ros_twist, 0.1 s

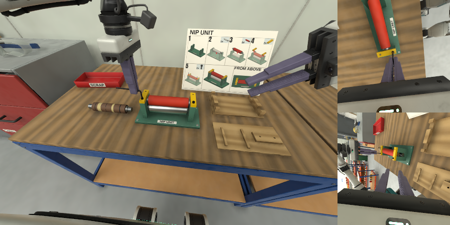R 440 -197 203, 0 82 -57, 0 -57 -82, 30. L 472 162 148, 0 0 -100, -100 9 0, 4. Base. Head 6 46. Camera 150 8 376, 69 7 -72, 10 -100 0

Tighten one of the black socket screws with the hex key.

right_twist: {linear: {x: 0.000, y: 0.000, z: 0.000}, angular: {x: 0.00, y: 0.00, z: 0.00}}
right_gripper: {position: 0.030}
left_twist: {linear: {x: 0.007, y: -0.003, z: -0.010}, angular: {x: 0.03, y: 0.00, z: -0.80}}
left_gripper: {position: 0.000}
cmd_vel: {linear: {x: 0.000, y: 0.000}, angular: {z: 0.00}}
head: {pan: 0.00, tilt: 0.00}
